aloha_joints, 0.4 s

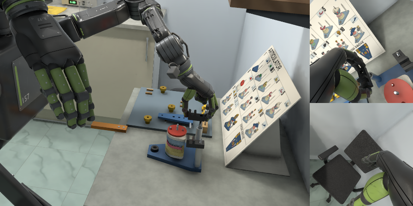R joints 149 61 -96 113 -84 114 -105, 357 -309 379, 0 0 -100, 86 -51 0, 96, tips 15 -12 123, 21 106 124, 4 106 125, -13 107 122, -28 104 102. L joints 114 34 -114 101 71 -66 79, 555 137 129, 0 -1 -100, -99 -11 1, 45, tips 15 -16 124, 24 -76 125, 6 -76 125, -10 -42 56, -22 -42 51. Torso joints 380. Base. Camera 583 -726 645, -16 85 -49, 97 22 7
[1.994, 0.599, -1.983, 1.765, 1.242, -1.155, 1.381, 0.47, 0.015, -0.016, 0.124, 0.024, -0.076, 0.125, 0.006, -0.076, 0.125, -0.010, -0.042, 0.056, -0.022, -0.042, 0.051, 2.598, 1.063, -1.679, 1.974, -1.459, 1.989, -1.838, 1.00, 0.015, -0.012, 0.123, 0.021, 0.106, 0.124, 0.004, 0.106, 0.125, -0.013, 0.107, 0.122, -0.028, 0.104, 0.102, 0.380, 0.000, 0.000, 0.000]

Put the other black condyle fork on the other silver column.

[1.988, 0.614, -1.981, 1.775, 1.233, -1.139, 1.391, 0.32, 0.017, -0.039, 0.119, 0.023, -0.063, 0.123, 0.006, -0.065, 0.122, -0.011, -0.042, 0.056, -0.021, -0.041, 0.052, 2.598, 1.063, -1.679, 1.973, -1.460, 1.989, -1.838, 1.00, 0.015, -0.012, 0.123, 0.021, 0.106, 0.124, 0.004, 0.106, 0.125, -0.013, 0.107, 0.122, -0.028, 0.104, 0.102, 0.380, 0.000, 0.000, 0.000]
